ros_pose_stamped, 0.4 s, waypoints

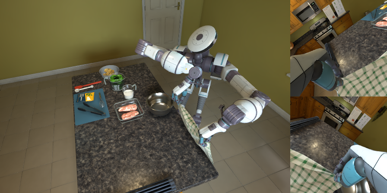R 628 -2 226, -1 0 -100, 67 -74 -1, 0, tips 22 47 153, 31 64 155, 4 58 153. L 905 251 226, -1 0 -100, -67 75 1, 0, tips 22 -46 154, 30 -63 155, 4 -57 153. Camera 1637 253 1156, -67 -36 -65, -45 89 -3
right_pose: {position: {x: 0.6285, y: -0.0022, z: 0.2258}, orientation: {x: -0.933, y: -0.359, z: 0.005, w: 0.003}}
right_gripper: {position: 0.0000}
right_thumb: {thumb_x: 0.0221, thumb_y: 0.0474, thumb_z: 0.1533}
right_index: {index_x: 0.0310, index_y: 0.0637, index_z: 0.1552}
right_middle: {middle_x: 0.0040, middle_y: 0.0580, middle_z: 0.1533}
left_pose: {position: {x: 0.9047, y: 0.2508, z: 0.2265}, orientation: {x: 0.356, y: -0.935, z: -0.004, w: 0.003}}
left_gripper: {position: 0.0000}
left_thumb: {thumb_x: 0.0216, thumb_y: -0.0459, thumb_z: 0.1538}
left_index: {index_x: 0.0305, index_y: -0.0634, index_z: 0.1552}
left_middle: {middle_x: 0.0042, middle_y: -0.0573, middle_z: 0.1527}

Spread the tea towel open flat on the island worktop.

right_pose: {position: {x: 0.6835, y: -0.0641, z: 0.1764}, orientation: {x: -0.932, y: -0.364, z: 0.001, w: -0.001}}
right_thumb: {thumb_x: 0.0264, thumb_y: 0.0847, thumb_z: 0.1357}
right_index: {index_x: 0.0277, index_y: 0.0371, index_z: 0.1421}
right_middle: {middle_x: 0.0068, middle_y: 0.0481, middle_z: 0.1476}
left_pose: {position: {x: 0.9603, y: 0.1891, z: 0.1774}, orientation: {x: 0.359, y: -0.933, z: 0.031, w: -0.013}}
left_thumb: {thumb_x: 0.0259, thumb_y: -0.0856, thumb_z: 0.1350}
left_index: {index_x: 0.0279, index_y: -0.0363, index_z: 0.1424}
left_middle: {middle_x: 0.0066, middle_y: -0.0491, middle_z: 0.1479}
